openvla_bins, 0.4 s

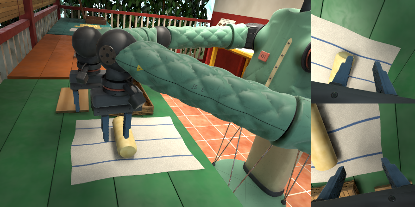R -212 12 691, -10 89 44, -96 3 -29, 70. L -99 77 529, -10 89 44, -91 10 -40, 40. Camera 1226, 11 -89 -44

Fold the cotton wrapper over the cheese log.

111 142 133 128 128 128 149 77 148 133 125 149 138 92
